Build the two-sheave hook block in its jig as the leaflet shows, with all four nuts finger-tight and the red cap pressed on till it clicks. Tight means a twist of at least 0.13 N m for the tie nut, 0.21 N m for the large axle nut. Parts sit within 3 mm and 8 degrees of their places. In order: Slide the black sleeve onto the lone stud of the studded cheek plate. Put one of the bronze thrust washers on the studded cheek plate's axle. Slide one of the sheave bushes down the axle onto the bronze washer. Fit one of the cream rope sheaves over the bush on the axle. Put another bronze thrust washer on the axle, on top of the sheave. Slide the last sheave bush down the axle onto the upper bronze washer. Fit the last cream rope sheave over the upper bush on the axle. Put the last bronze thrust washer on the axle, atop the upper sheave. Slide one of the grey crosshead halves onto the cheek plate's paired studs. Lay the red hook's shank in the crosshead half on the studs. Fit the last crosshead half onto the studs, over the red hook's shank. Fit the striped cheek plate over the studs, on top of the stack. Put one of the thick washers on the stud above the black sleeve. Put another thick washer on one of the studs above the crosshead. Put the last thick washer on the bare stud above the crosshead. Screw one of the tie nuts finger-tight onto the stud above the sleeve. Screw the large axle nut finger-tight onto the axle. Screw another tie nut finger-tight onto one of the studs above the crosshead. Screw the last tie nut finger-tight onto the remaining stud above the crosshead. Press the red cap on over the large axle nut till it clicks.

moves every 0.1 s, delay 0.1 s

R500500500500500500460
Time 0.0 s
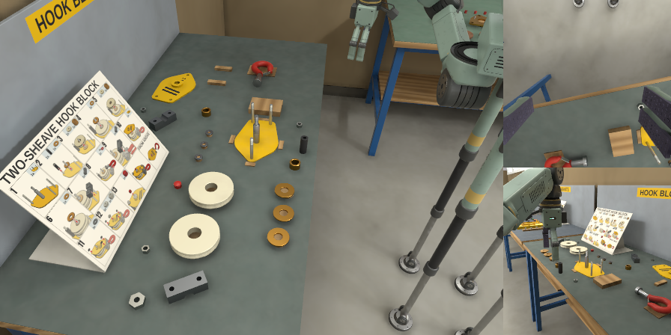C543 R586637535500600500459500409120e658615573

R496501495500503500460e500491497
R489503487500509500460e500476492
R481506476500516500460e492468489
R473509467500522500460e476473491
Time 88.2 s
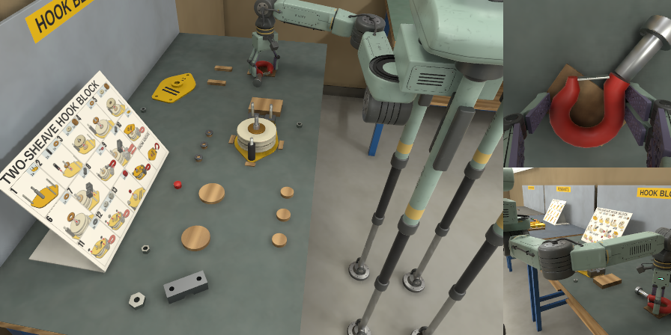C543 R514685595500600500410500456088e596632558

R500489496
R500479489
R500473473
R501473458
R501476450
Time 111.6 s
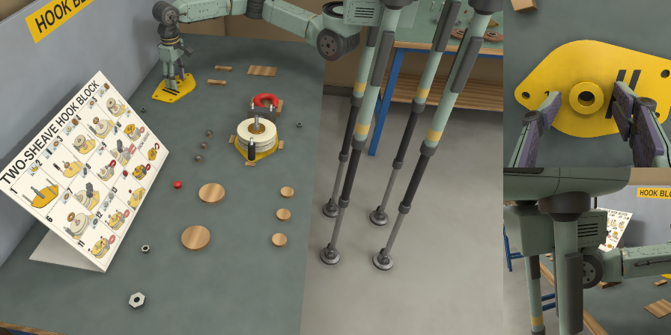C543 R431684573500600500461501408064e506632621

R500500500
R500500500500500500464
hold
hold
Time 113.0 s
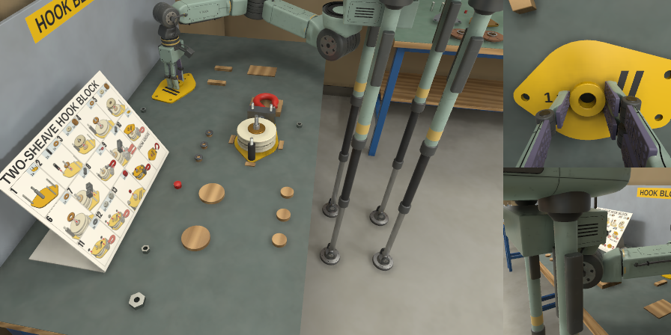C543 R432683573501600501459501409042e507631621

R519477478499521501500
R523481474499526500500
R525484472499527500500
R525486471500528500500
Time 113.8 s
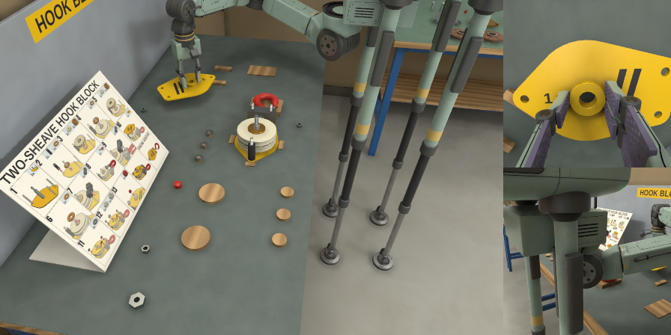C543 R449671552500600501410501456042e507621620

R525486472499527500500
R524486472500527501500
R524486471500527500500
R524486472499527500500
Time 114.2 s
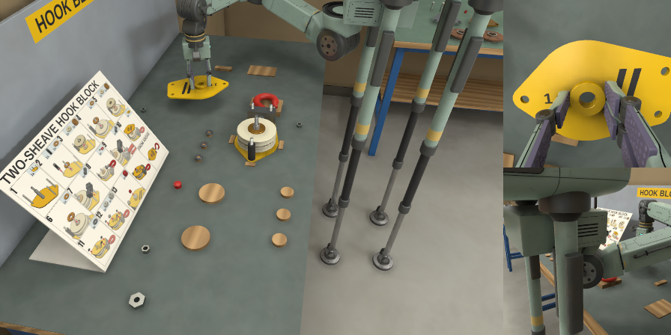C543 R459666540501600500400501496042e507614616

R524486472499528500500
R524486472500528501500e496487486
R525486471500528501500e491497485
R525486471500528500500e492495484
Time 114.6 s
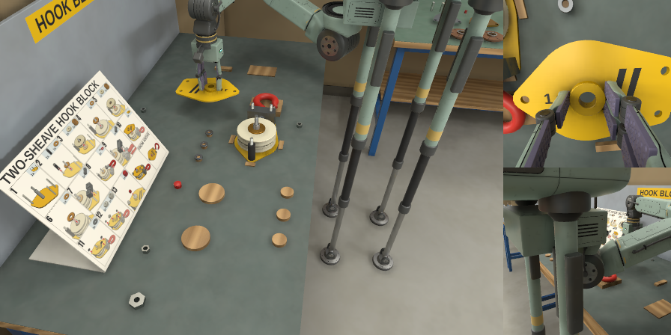C543 R470661528501600500406501535042e506608611

R524486472500527500500e492494482
R524486472500527500500e491495481
R524486472500527500500e490498480
R524487472500527500500e490497478
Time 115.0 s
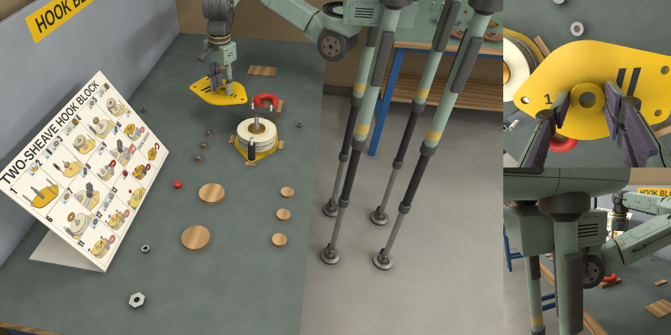C543 R480657516501600500429501570042e502606603

R524487472500527500500e490497477
R525486472500528500500e491496476
R525486472500527500500e492496474
R525486471500527500500e493495472
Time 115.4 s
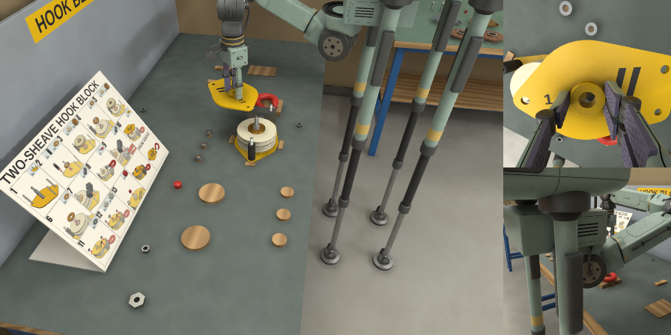C543 R490652504501600499462501593042e498605594

R524487472500527501500e493496472
R524491473500527501500e493497471
R522497475500525500500e497493474
R515512483500517499500e496502483
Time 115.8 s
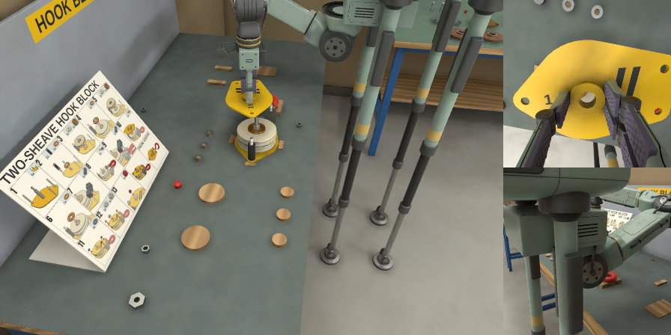C543 R501648492500600499502501600042e495604582

R507524492500508500500e490519490
R502527498500503500500e489524496
R501521499
R501510500
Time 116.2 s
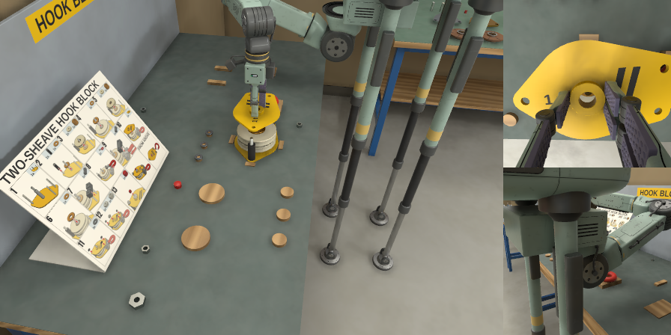C543 R505657487500600499519501598042e491609577

hold
hold
hold
R500497500501500500500
R500499500503502500500
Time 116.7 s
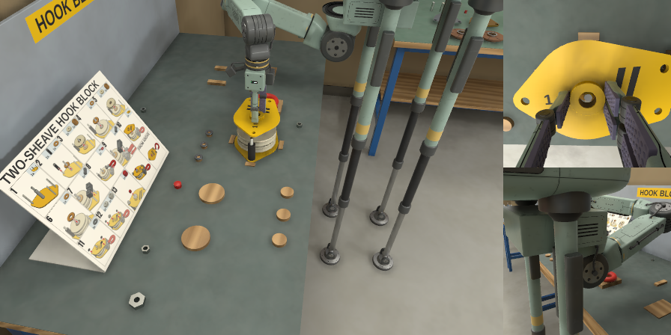C543 R505660487500600499519501598042e491611577

R500502500504505500500
R500503500504505500500
R500503500503503500500
R500503500
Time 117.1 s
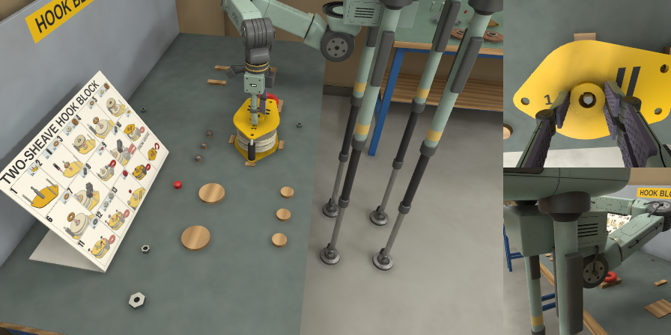C543 R505662487500600503524497597042e491609574

R500503500501501500500
R500503500
R500503500
R501503500
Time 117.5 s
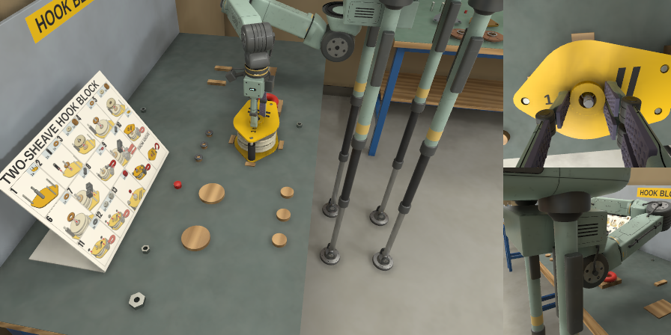C543 R505664487500600504525496597042e490610573

R501503500
R500502500
R500503500
R500503500
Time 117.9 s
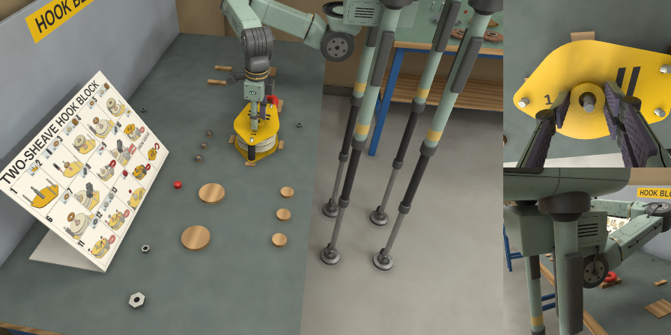C543 R505667487500600504525496597042e490611573

R500502500
hold
R500500500500500500515
R500500500500500500512
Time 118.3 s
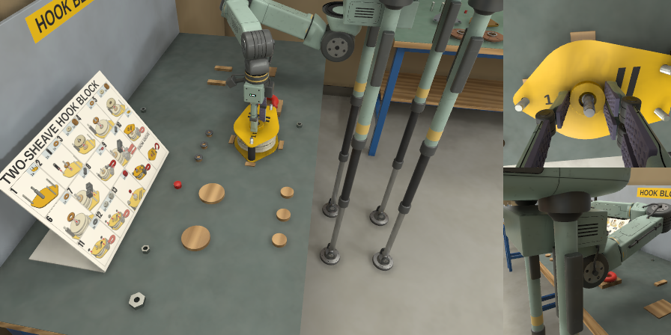C543 R505669487500600504525496597042e490612574

hold
hold
hold
R500500500
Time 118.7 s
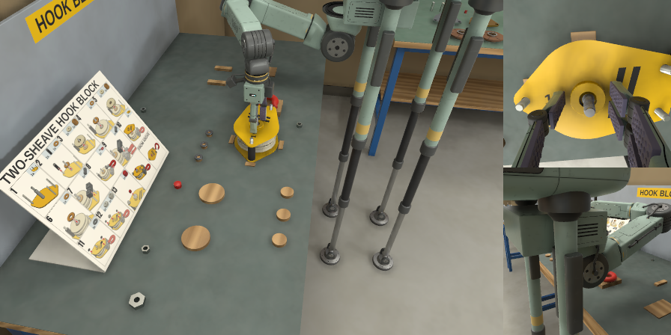C543 R505669487500600504525496597055e490612574

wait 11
R501500500
hold
hold
hold
R500488500
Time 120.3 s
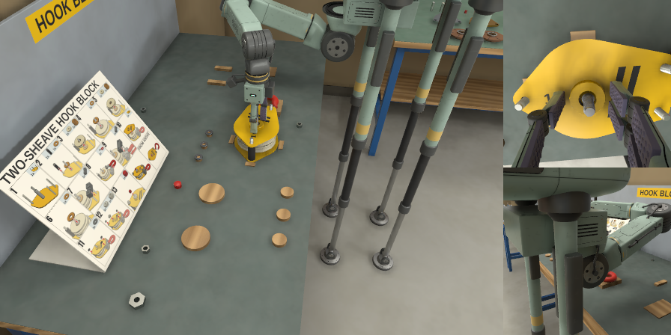C543 R505669487500600504525496597055e490612574

R499476500500499500500
R493471502500491500500
R485474503499482500486
R477490506499472500500
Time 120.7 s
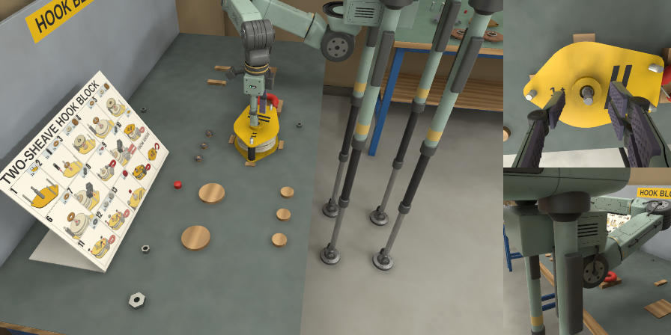C543 R504661487499600504520496598055e491609574

R470506508499463500500
R468516509499459499500
R468517509500459499500e497516512
R468516509500459500500e499511511
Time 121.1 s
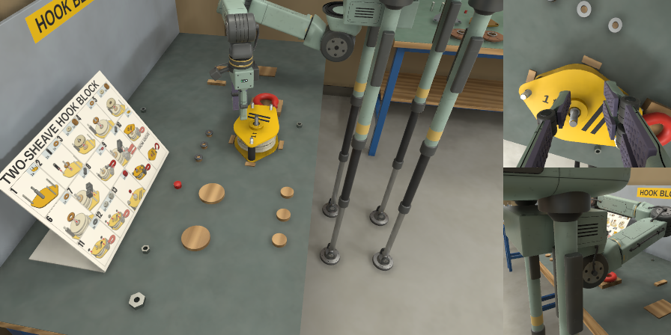C543 R494660490499600502478498598041e489616578

R467515509499458500500e499513511
R468516509499459500500e497520508
R468516509499460500500
R470517508500462499500
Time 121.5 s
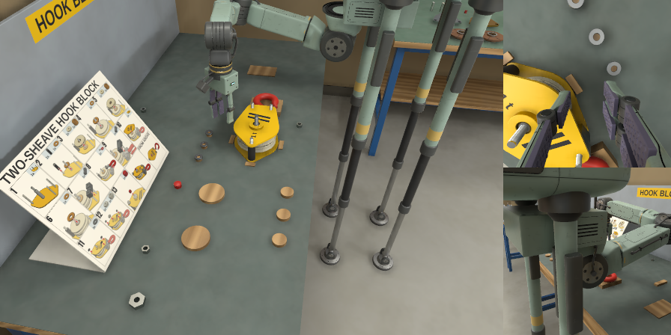C543 R478667494499600500422499562041e488622582

R475517507500467499500
R484519505500478500500
R492518502500490501500
R498511500
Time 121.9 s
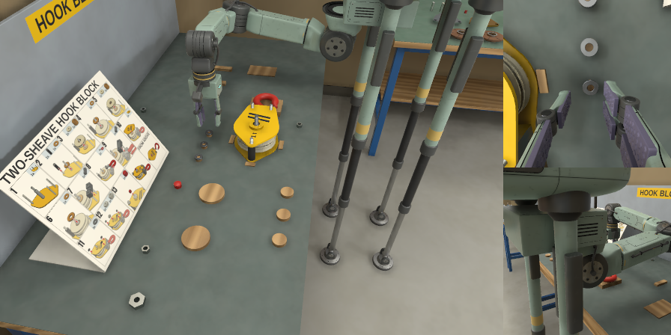C543 R468675497501600500402501521041e487630584

R500503500
hold
R500500500
R500501500
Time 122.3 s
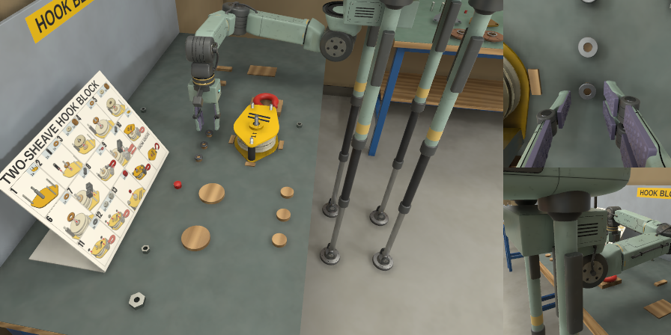C543 R467678497500600500402500518041e487631584

R500506500
R501511500
R501512500
R500511500
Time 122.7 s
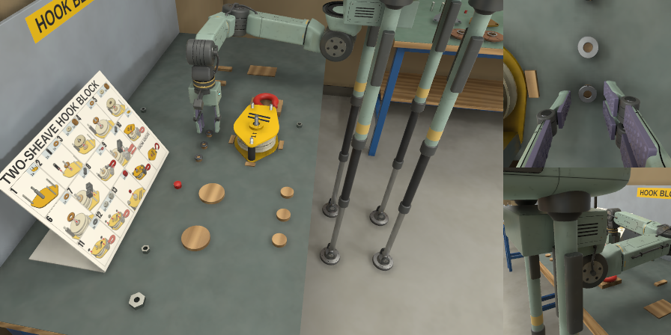C543 R468681497500600500402500519041e487632584

hold
R500502501
hold
R500500500500500500469
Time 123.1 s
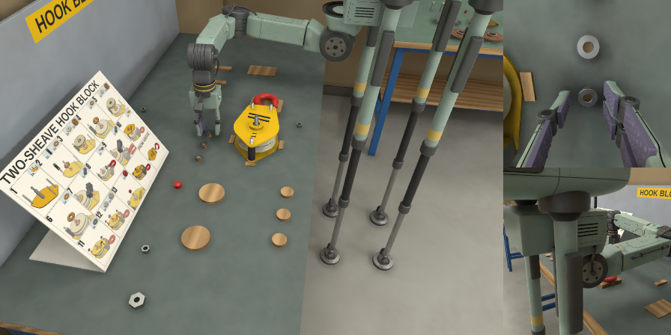C543 R468683498500600500402500519041e487633585

hold
hold
hold
hold
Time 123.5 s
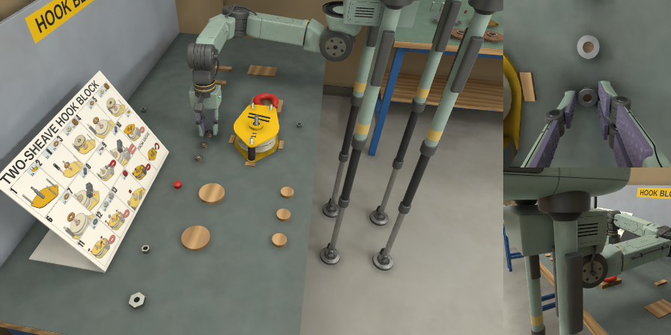C543 R467683497500600500402500518023e487633585

hold
hold
hold
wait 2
R502490498
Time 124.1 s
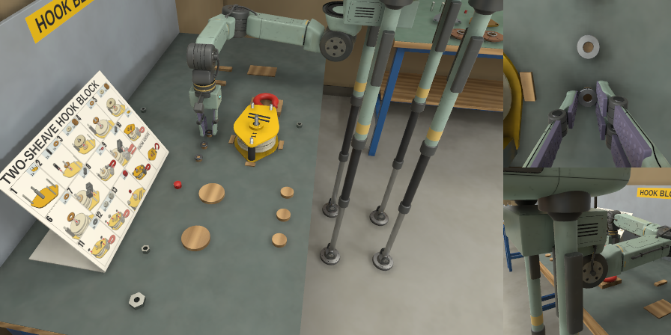C543 R467683497500600500402500519022e487633585

R506479495
R516473486
R525474478e500477483
R530474473e501470478
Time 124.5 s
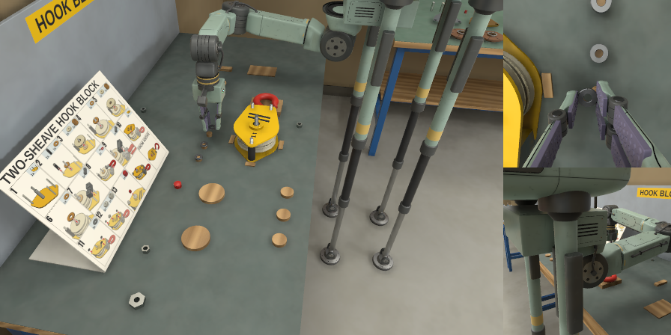C543 R472675493500600500402500518022e487629582

R532475472e501475475
R533476471e501481474
R533476471
R534475470
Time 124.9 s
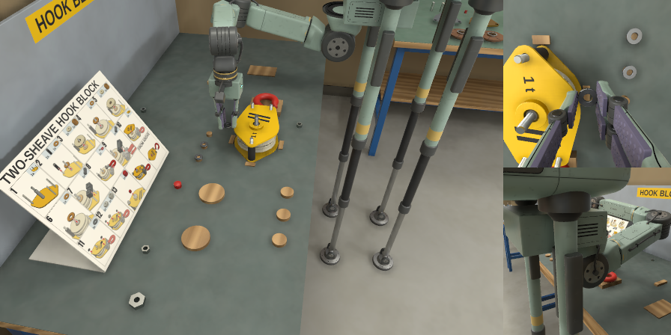C543 R486664481500600500402500519022e488619572

R532479472
R529491474
R524504479
R514514488
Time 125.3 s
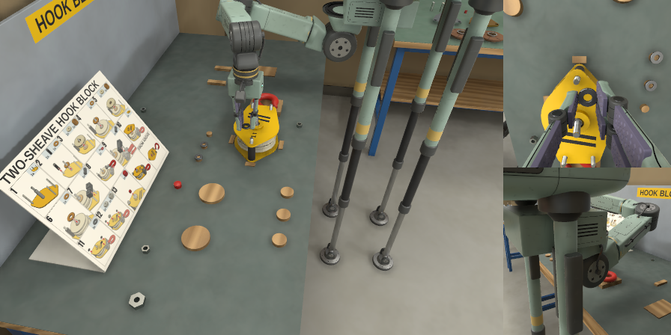C543 R499658470500600501402500519022e489613559

R506517495
R501511499
hold
hold
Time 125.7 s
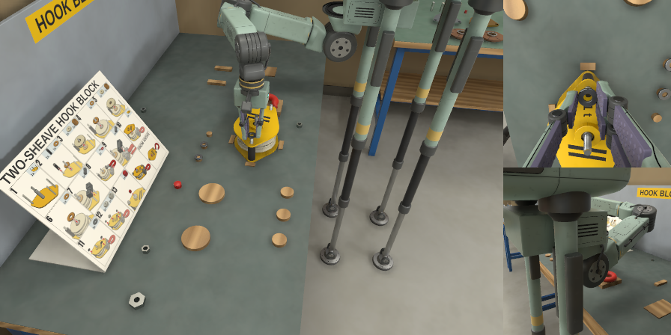C543 R501663468500600500402500519022e489614556

hold
R500501500
R500503500
R500505500
R500506501
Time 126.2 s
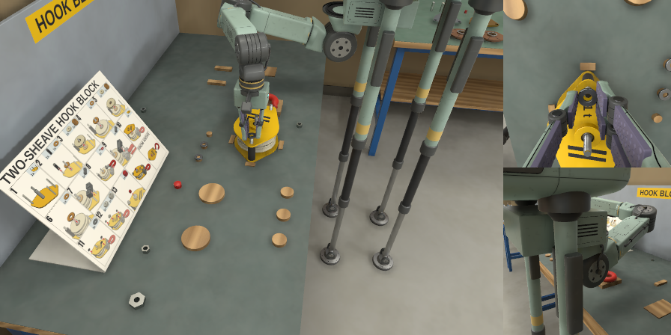C543 R501663468500600500402500518022e488615556

R500506501
R500506500
R500506500
R500505500
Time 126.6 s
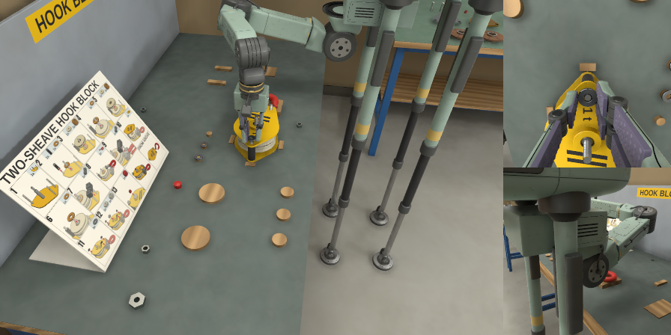C543 R501666468500600500402500519022e488616557

R500505500
R500506500
R500506500
R500504500
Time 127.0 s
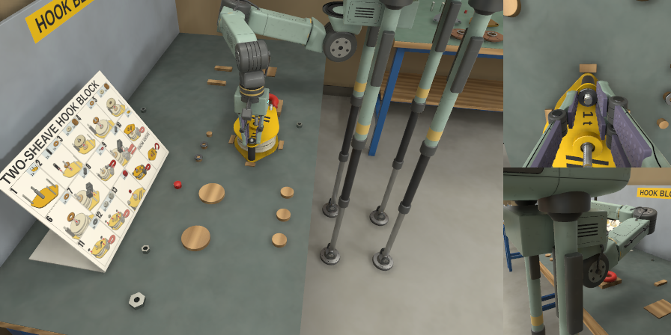C543 R501669468500600500402500518022e488617557

R500502500500500500514
hold
hold
hold
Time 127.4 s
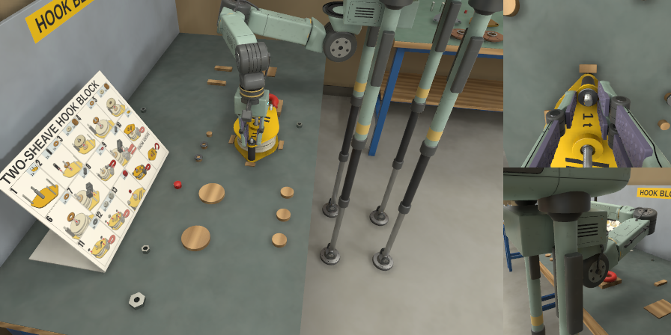C543 R501669468500600500402500518029e488617557

hold
hold
R499487500
R495476502500500500504
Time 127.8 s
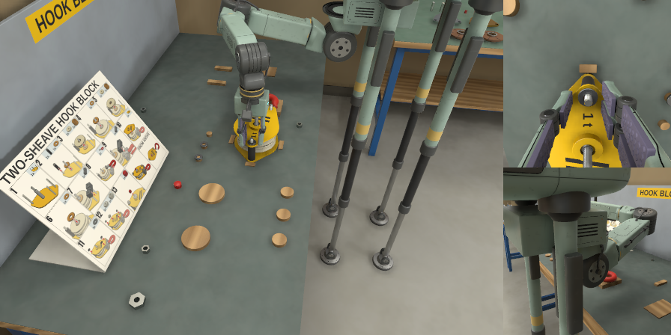C543 R501669468500600500402500518036e488617557

R479480508
R462491515
R451502520
R450508520
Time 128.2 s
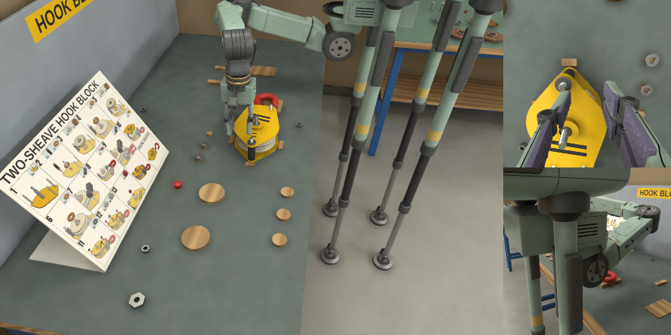C543 R490662472500600500402500518040e488615560

R450511520
R452513519
R461520515
R474527510e496519507
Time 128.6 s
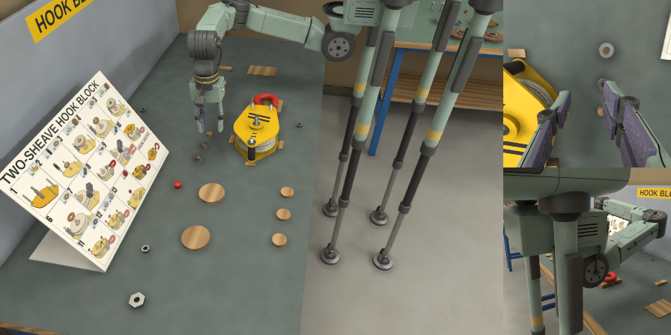C543 R470667481501600500402501519040e487619567

R486528505e497518506
R495523502
R499513501
hold
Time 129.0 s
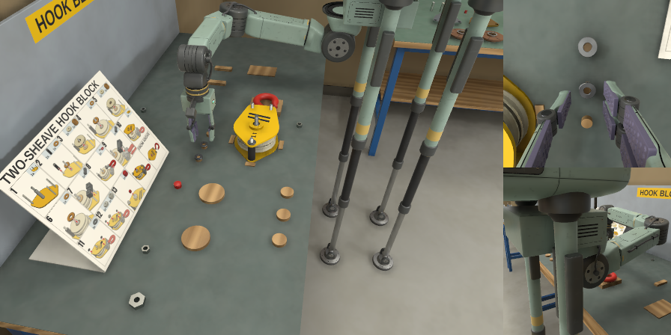C543 R464678483501600500402501518040e486626570

R500500500
hold
R501501499
R501506500
R500511500
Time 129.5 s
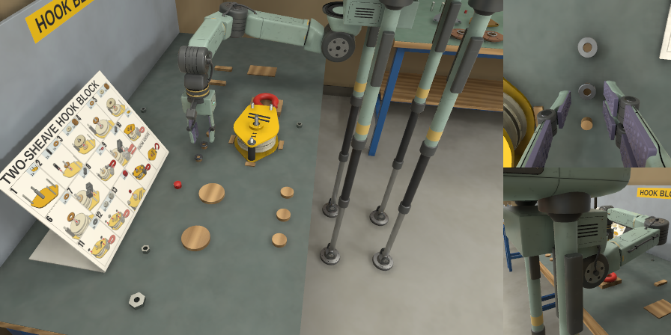C543 R465678482500600500402500518040e486626570

R500513501
R501511500
hold
R500502500
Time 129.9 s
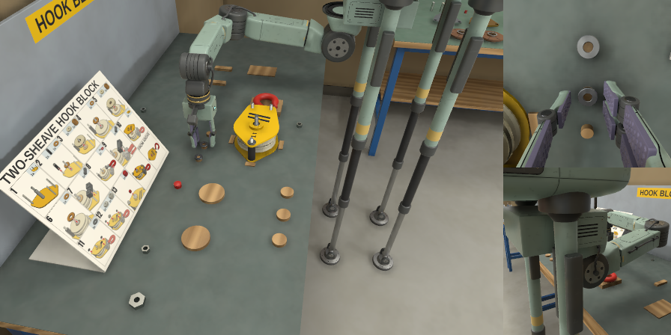C543 R465683483500600500402500518040e485628570

hold
R500500500500500500469
hold
hold
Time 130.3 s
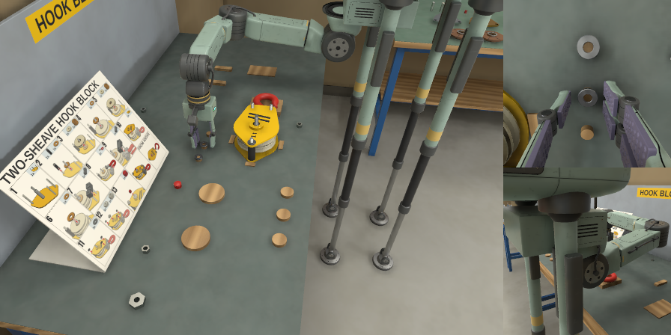C543 R465683483500600500402500518039e485628570

hold
hold
hold
hold
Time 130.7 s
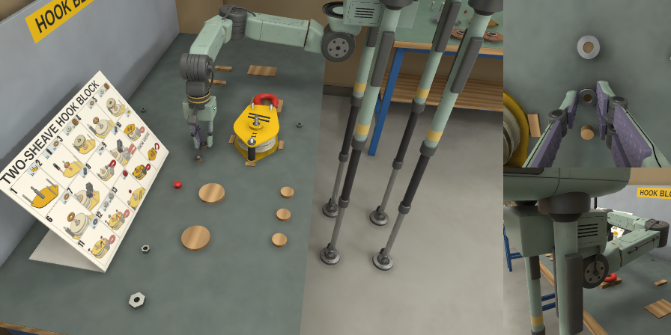C543 R465683483500600500402500518022e485628570

hold
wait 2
R503488503
R509477507
R521474517
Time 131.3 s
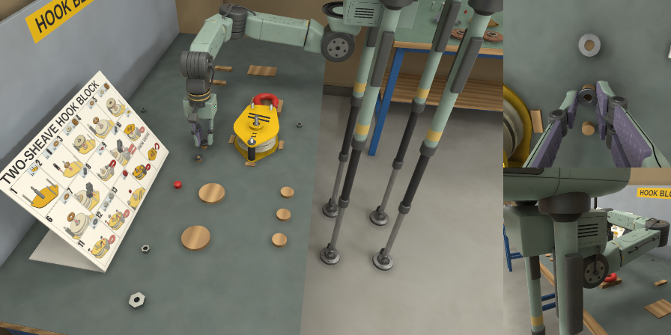C543 R465682483500600500402500518022e486628571

R532477526
R539478532
R541479533
R541480532
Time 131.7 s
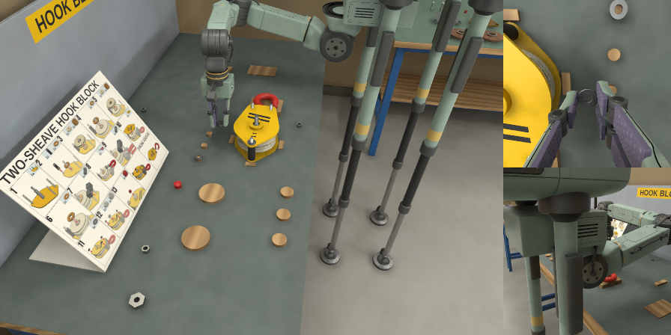C543 R479670494499600500402499518022e488622582

R541480533
R540481533
R538483530e512495527
R527495521
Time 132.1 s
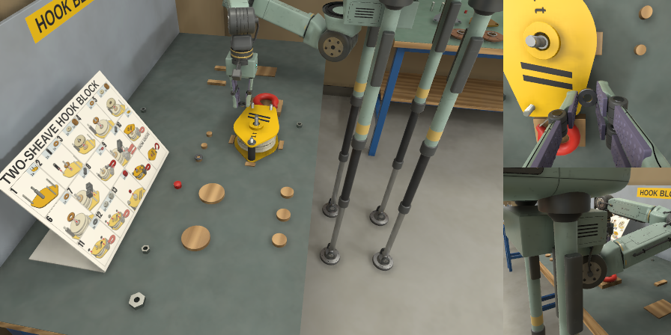C543 R496662508499600500402499519022e494617596

R515507512
R507508505
hold
R500500500
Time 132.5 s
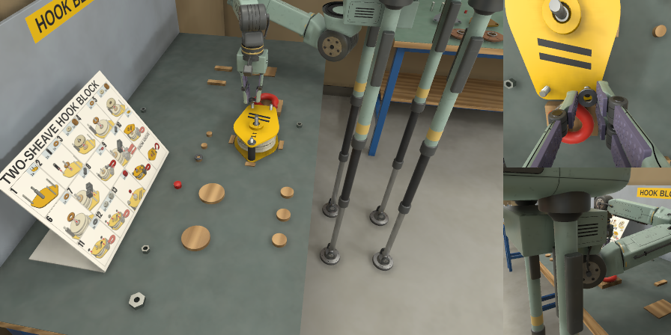C543 R502663513500600500402500518022e496618601

hold
hold
hold
R501501500
R500504500
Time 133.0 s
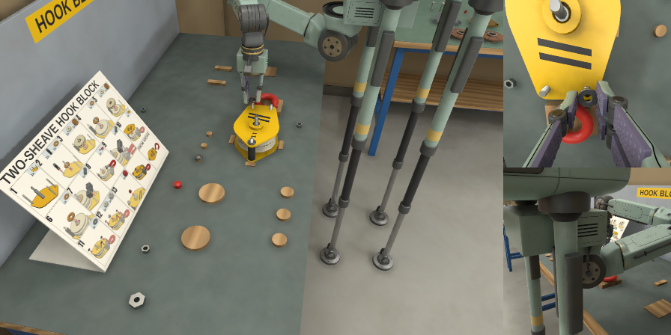C543 R502663513500600500402500518022e496618601

R500506500
R500506500
R500505500
R500506500
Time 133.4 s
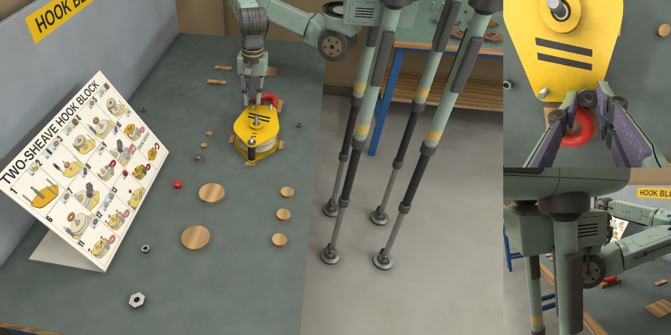C543 R502665513500600500402500518022e496618602

R500506500
R500506500
R500506500
R500506500
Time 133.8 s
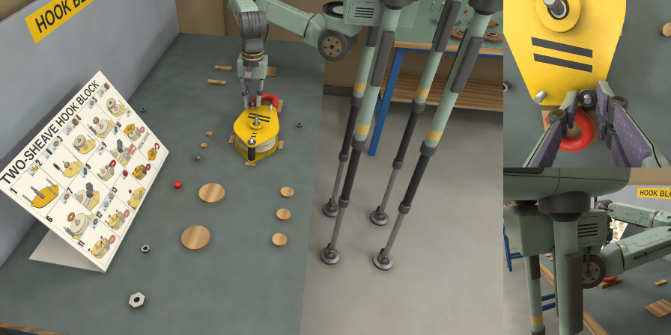C543 R502668513500600500402500519022e496620602

R500505500
hold
R500501500500500500515
R500500500500500500514
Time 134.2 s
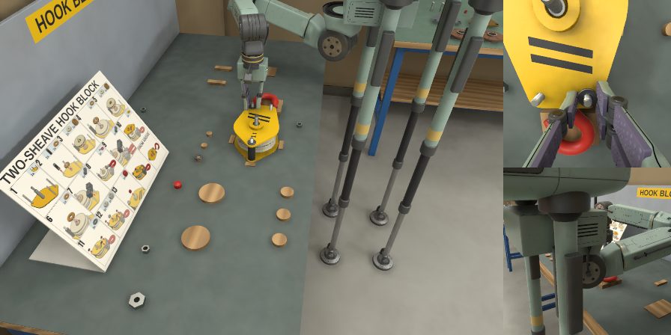C543 R502669513500600500402500519022e496620602

hold
hold
hold
hold
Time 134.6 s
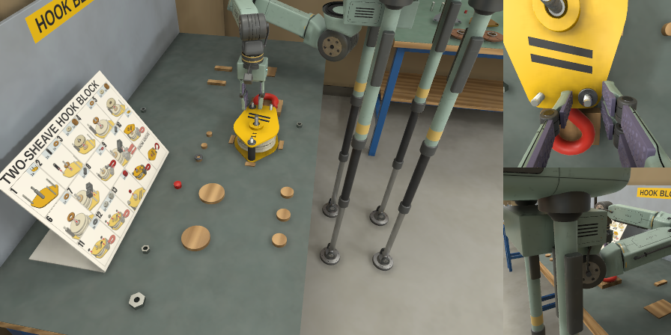C543 R502669513500600500402500519036e496620602

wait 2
R500488499
R497478497500500500504
R486479485
R474487472
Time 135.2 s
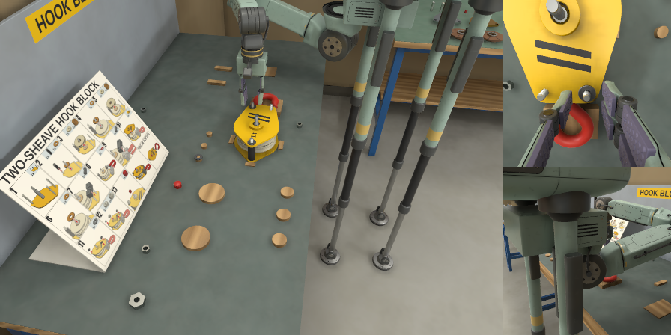C543 R501663512500600500402500518039e496618601

R467497463
R465504461
R464506460
R464507460
